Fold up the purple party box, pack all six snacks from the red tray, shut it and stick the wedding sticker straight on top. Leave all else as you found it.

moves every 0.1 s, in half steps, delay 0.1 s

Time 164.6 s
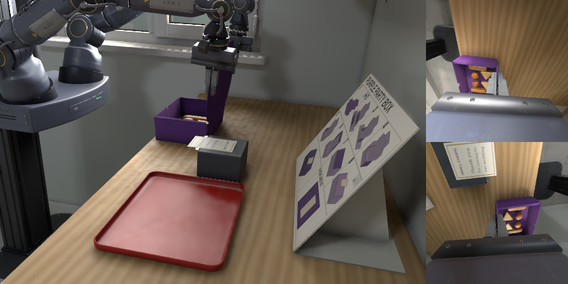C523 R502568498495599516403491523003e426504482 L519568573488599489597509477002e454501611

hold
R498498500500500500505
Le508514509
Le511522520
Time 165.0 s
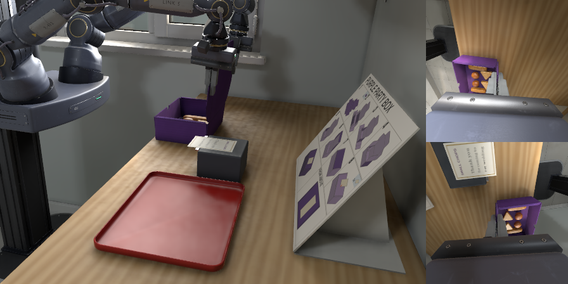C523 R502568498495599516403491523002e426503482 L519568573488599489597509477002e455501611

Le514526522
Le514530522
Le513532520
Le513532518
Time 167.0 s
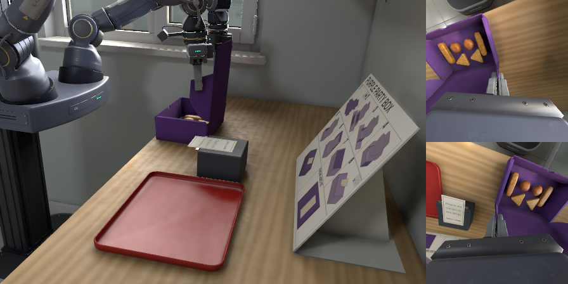C523 R493567508512599502492499600002e414485488 L507568568509599493551501586002e453503631

R478508528498566474500 L467508485490434473500e468454505
R477512520497542470500 L470512493489458469500e467458509
R473514510495518468500 L472516501491484467500
R471516507493504467500 L472518504492496465500
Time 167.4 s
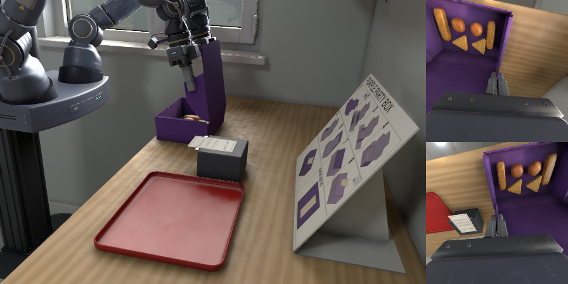C523 R488570513532594491530499595002e406475497 L501571566532595493516502599002e445493633

R473516506493500467500 L473520506492498465500
R477516506493500471500 L477518506493498471500
R481514505496502476500 L483516505494498477500
R485516505496502478500e489496597 L485516505496500478500
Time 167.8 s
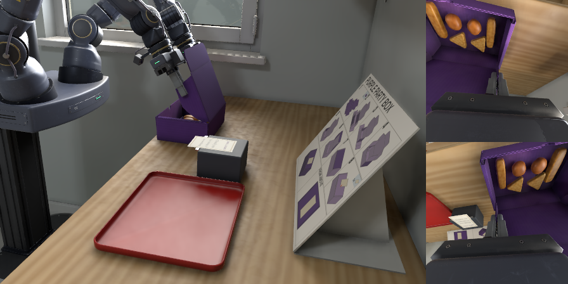C523 R483574514553584486530497595002e399469507 L496575567553584488516504599002e438486635

R483528505497500484500e495512643 L487514504497500480500
R482528503498502488500e494540689 L488510502497498484500
R486514502496502490505e487566693 L492508501496498488500
R486512500496502490500e490576652 L494508503496500490500
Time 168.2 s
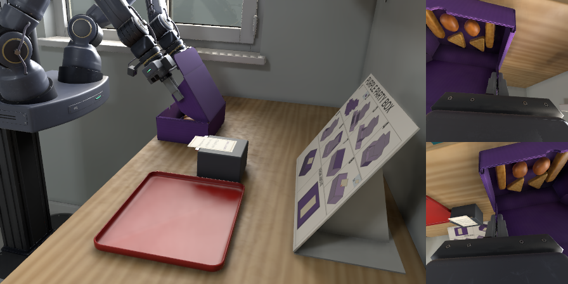C523 R481577515563576485529495595003e396472538 L494578567564575486516505599003e438486635

R489510498498502488500e494572610 L492508501498500490500
R491510497498500488500e499568583 L492508501498498488500
R493510497498500486500e499562567 L492508501498498488500
R490518500497502480500e498588577 L492514503497498482500
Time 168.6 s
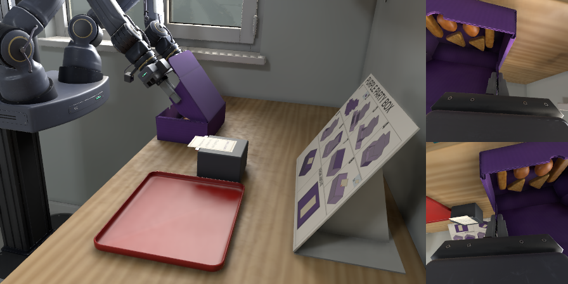C523 R479579515569570483529495596002e393487564 L492580568570569484517506598002e440488636

R488528502495502468500e494632598 L489526506495498470500
R488526500491500467500e492632586 L487526504493498471500
R491512495491496483500e498568537 L492514499495498485500
R495504493495496495522e505518505 L495502497
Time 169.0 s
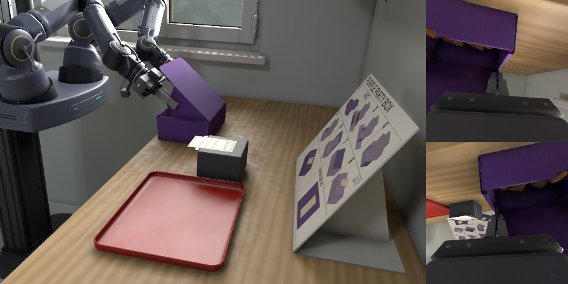C523 R477583516581555480527495596002e391509582 L491584569582554481518507598003e448498636

R497500494
hold
hold
hold
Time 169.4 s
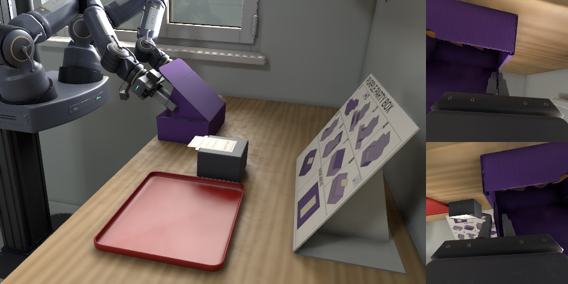C523 R477583515582554480526496597025e392511582 L490585568582554481518507598002e449499636

hold
R490494500
R476484502
R458472505507498503500
R445464501522494513504e486386437
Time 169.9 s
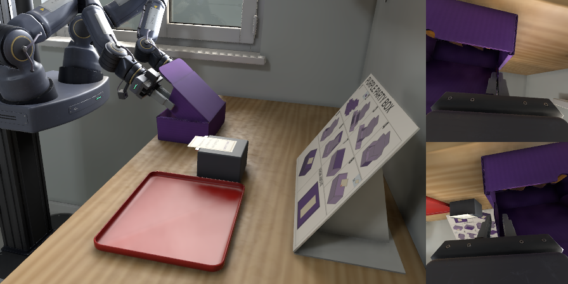C523 R475582515582554480526496597024e390510583 L490585568582554481518507598002e449499636

R444466493538488520500e506352388
R455476483551484526500e529352339
R468486477555484530506e538372309
R477488473557482529500e537408304
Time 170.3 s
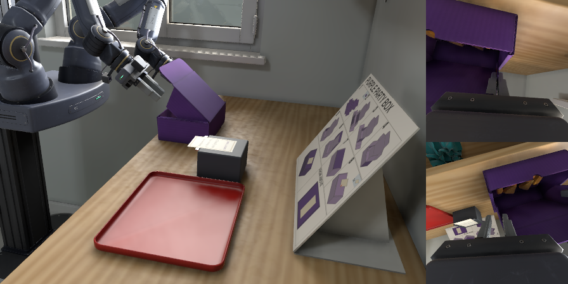C523 R464576515574567502520475595024e390483562 L490585568582554482518507598002e449499636

R479486471562480531500e542452323
R476486467567480536500e556490347
R476488467569478537500e574522370
R479488471571478539504e585548385
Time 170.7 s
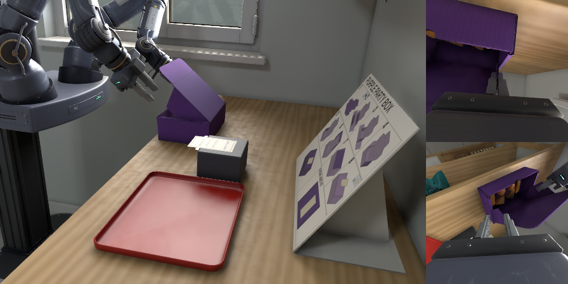C523 R460573509555572543518440578030e399470525 L490585568582554482518507598002e449499636

R484486476571478539500e587568397
R492484485573478539500e582582406
R504482497573478537500e568586406
R515478508573478539500e547584391
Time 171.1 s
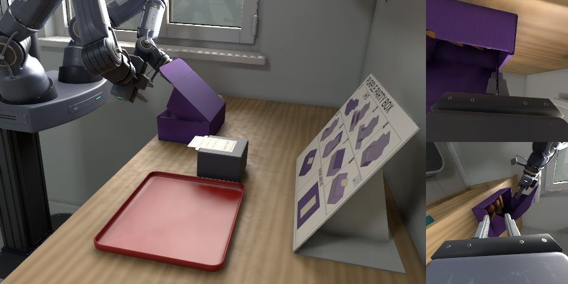C523 R457570504527550582530414543034e416483503 L490585568582554482518507598002e449499636

R523474519573478537500e528584388
R528472526571478535500e518588396
R529470532569480535500e514592409
R524472533553486528500e505574432
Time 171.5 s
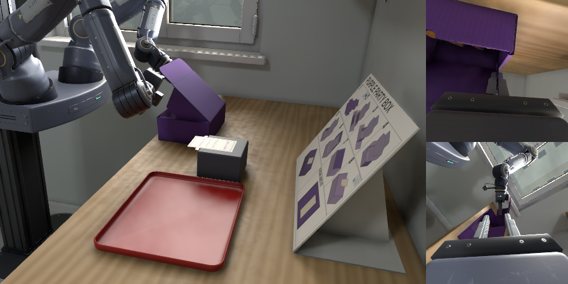C523 R462565508503504600551414502034e424501480 L490585568582554482518507598002e449499636

R511480533531492515500e498540462
R502488526513498506500e497516482
R500496514e499506492
hold
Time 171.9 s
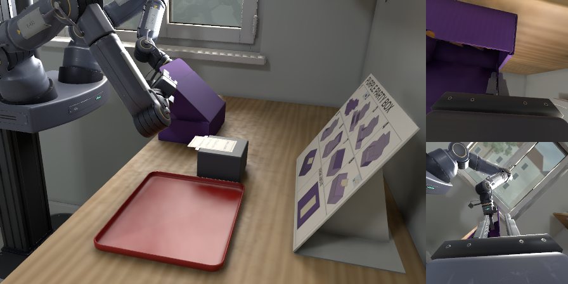C523 R465561514496478597563424485034e424511470 L490585568582554482518507598002e449499636

R498500500500500500500
R498498500
hold
R499494516500500500478e498498498 L498500500500500500490
R501484546500500502500e494490499
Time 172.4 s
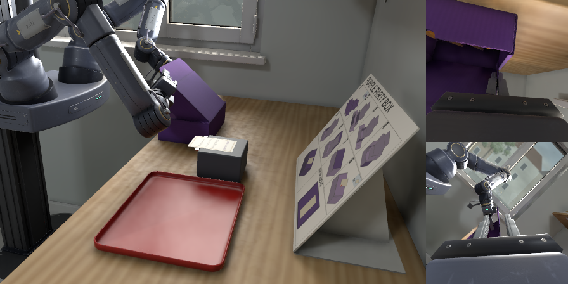C523 R466561514497477597563424484034e424511470 L490585568582554482518507598002e449499636

R502482550501498504466e497488505
R501490528
hold
hold
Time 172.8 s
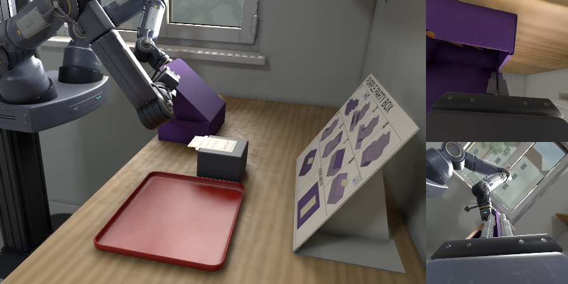C523 R466559522496477597565425485007e423509471 L490585568582554482518506598002e449499635

hold
hold
L498500502500500500522
hold
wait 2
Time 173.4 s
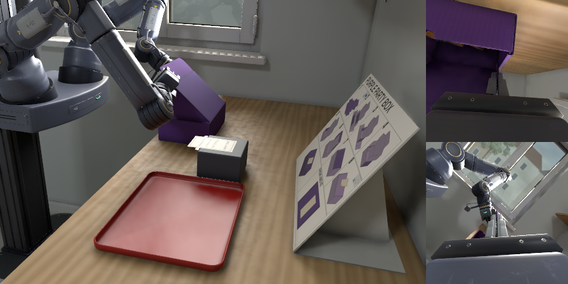C523 R466559522496477597565425485002e423509471 L490585568582554482518506598005e449499635

R496498501
hold
hold
hold
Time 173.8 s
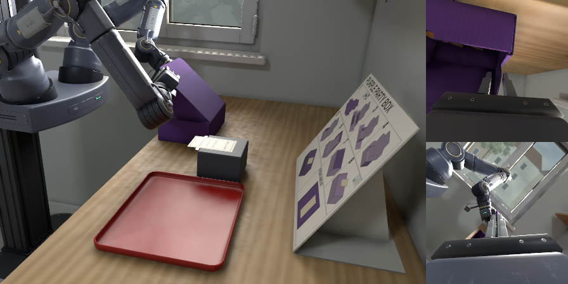C523 R466559522496477597565425485002e423508471 L490585568582554482518506598024e449499636

L488492504500502498500
L471480509501502494500
L459470521505510495503
L453468534512528498500
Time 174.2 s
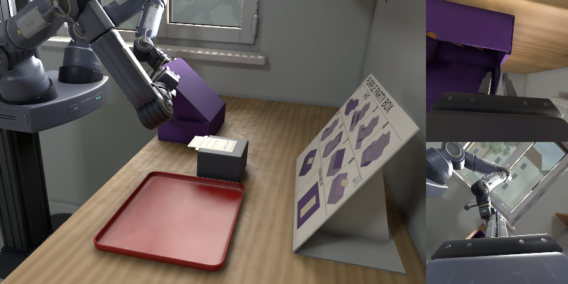C523 R466559522496477597565425485002e423508471 L488583569583553481518506598024e448498636

L466476542519542503510e407440574
L489492544524554512500e394454586
L511504541525560518516e406468572
L520508533525562518500e435472535
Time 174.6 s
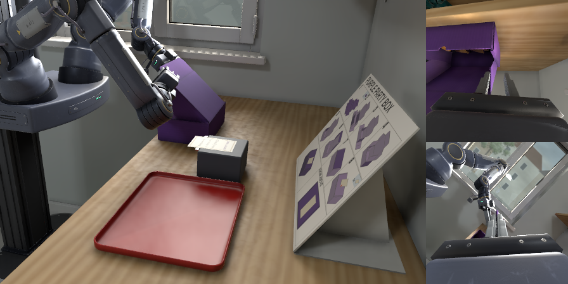C523 R466559522496477597565425485002e423509471 L481579577574559466545495589034e430487650

L522510523523560517506e469466485
L526508510521556515500e497460442
L526506498518550513500e518468424
L527506492518548511507e532482424
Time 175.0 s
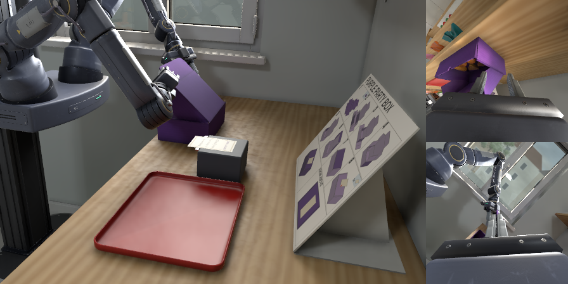C523 R466559522496477597565425485002e423508471 L486581583547574451579489560046e422480649

L532514487522554513500e552498419
L543520477527564514506e573514399
L549524468529570516500e583532385
L548522462529568514500e580548380
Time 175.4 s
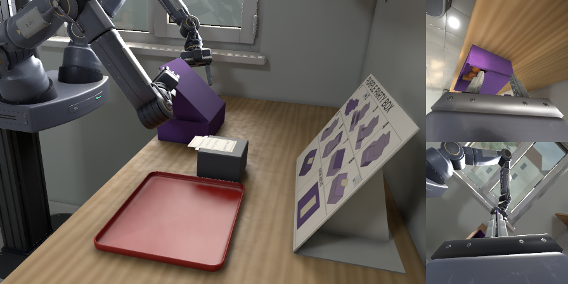C523 R466558522496477597565425485002e423508471 L495584580519585450597491521059e432479631

L538528461522556511500e565552390
L521540466513534506500e547548413
R496504501498500490500 L508540476507516503500e531536440
R490510502494500477500 L500528486502504502504e515520465
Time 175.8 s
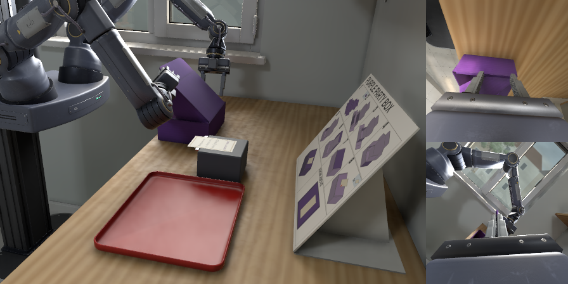C523 R466559522496477597565425485002e423508471 L503591572493592462598499479059e446489609

R486514502492500465500 L497514494e507510483
R486518502491500459500 L497512496
R488520502488500453500
R488524504487500447500 L495514497500500500497
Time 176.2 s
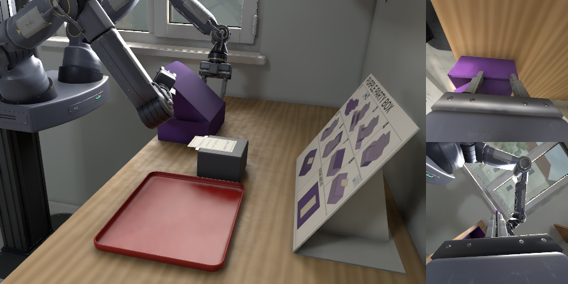C523 R464561523492483598546412489002e423508471 L504593570491593463597500477063e447491604

R490526504486502441500
R492530501486502437500
R494532501485502435500
R498536502483502432500
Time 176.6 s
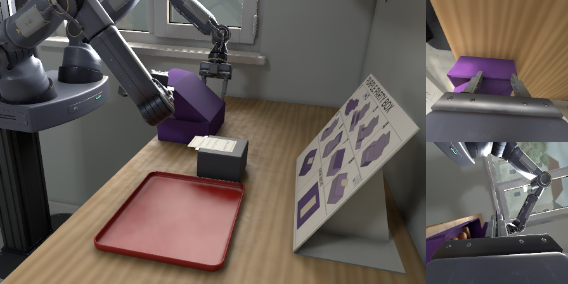C523 R462567523487496599507400497002e422507471 L504593570491593463597500477063e448491604

R502536502483502430500
R506536501484502426500
R510534500484502426500e484488486
R516528497484502428500e481488485
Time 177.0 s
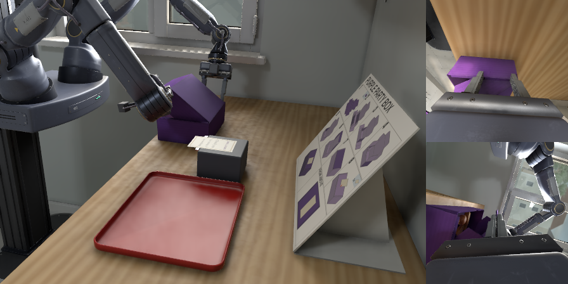C523 R462575523490514599457410509002e420505470 L504593570491593463597500477061e448491604

R518522497485502432500e482488487
R516522499485502435500
R512520500489502445500
R506518501491502455500 L495512497502498498491
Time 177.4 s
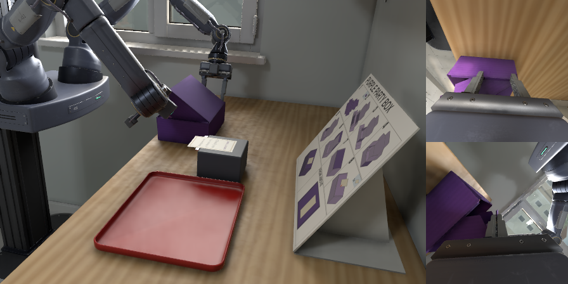C523 R465581522501528596419444518002e417502468 L504593570491593463597500477061e448491604

R502518502494502464500 L496498503
R498520502496500472500 L498478511500500500466e489488492
R497520505496500476500 L492442511e473470482
R494518503497500482500 L481412507500498498460e453452471
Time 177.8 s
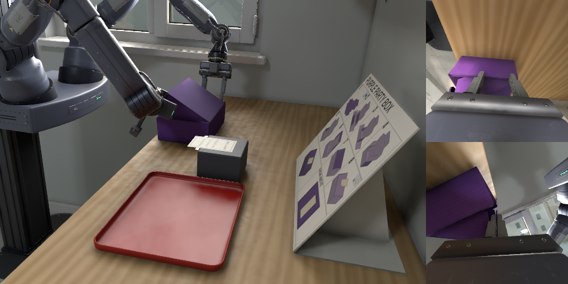C523 R467586522510533594407469521002e415502465 L504592571491593464597500477049e446490603

R494516503499500484500 L463410482500498498472e442448455
R496514501500500486500 L447430450500500500480e439456439
R498510500500502490500 L441460424e445470438
L442494416
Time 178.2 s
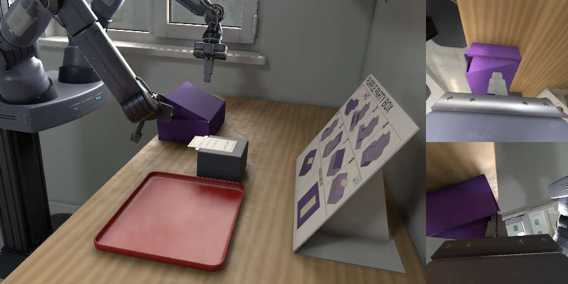C523 R466589522514534593404480521002e415504464 L496574567492593463597499477000e434479594

L447518422
L455526434
L469528458
L485526482
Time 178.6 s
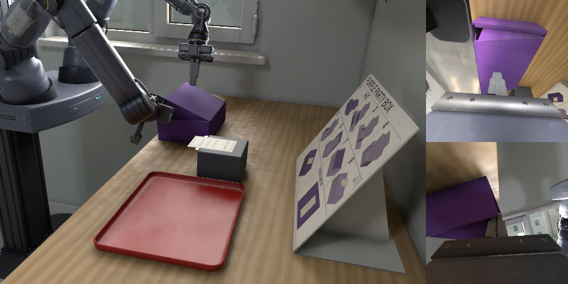C523 R466590522515534593404481522002e415504463 L486576550492593464597500477000e427477585

L496518499
hold
hold
R498496502502498498500
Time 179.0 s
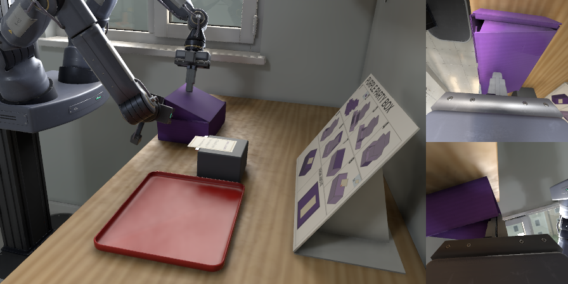C523 R466590522515534593404481522002e415504463 L484580548492593463597500477000e428478583

hold
R498496500502500500500
R494496503503500506500
R492496503504502512514
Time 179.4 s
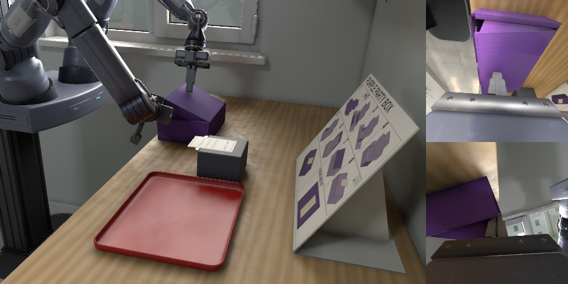C523 R466590522515534593405480522002e415504463 L484580548492593463597500477000e428478583

R494496503503500508511
hold
hold
hold
